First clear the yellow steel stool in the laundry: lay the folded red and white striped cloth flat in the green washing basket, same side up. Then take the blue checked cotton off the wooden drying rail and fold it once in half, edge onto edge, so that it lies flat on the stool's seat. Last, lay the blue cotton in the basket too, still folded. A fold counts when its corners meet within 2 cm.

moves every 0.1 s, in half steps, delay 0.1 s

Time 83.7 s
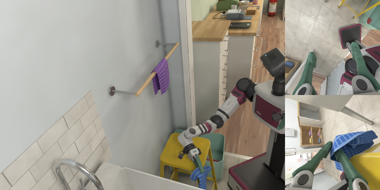C532 R544777468530548418484588545002e583752542 L634696439500600500466500594100e693654438

R484504545502500502500
R486504544502500500500
R484502547502500500500
R483502551504500501500
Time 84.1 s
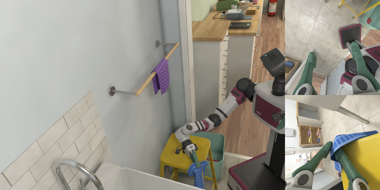C532 R540777478529550418483587547002e581754549 L634696439500600500466500594100e693654438

R481500555
R480500557502498502500
R480500559504498501500
R480498561504500499500
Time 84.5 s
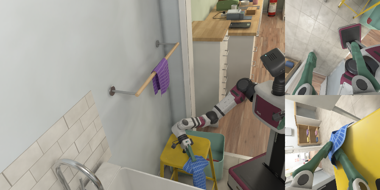C532 R536778491529552420482585549002e579754556 L634696439500600500466500594100e693654438

R480498561504502501500
R480498561506502501500
R478496560506504501500
R478494560508506501500
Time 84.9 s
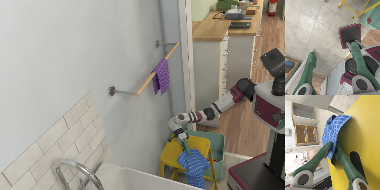C532 R531777504527555421482583553002e576753565 L634695439500600500466500594100e693654438

R480494559510510503500
R480492559510512503500
R478490562508512503500
R478492562510510503500
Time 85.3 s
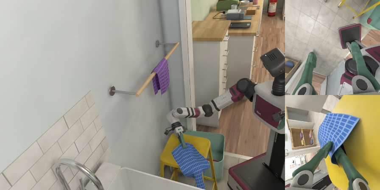C532 R526775518519562424485579560002e575752574 L634696439500600500466500594100e693654438

R479492555510510503500
R486494532
R497498510502502500500
R500500500
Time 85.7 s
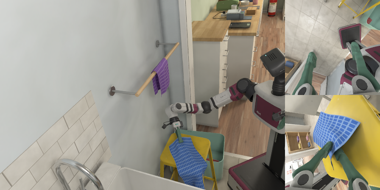C532 R522774527514566426488575565002e575750580 L634695439500600500466500594100e693654438

L500500500
hold
hold
hold
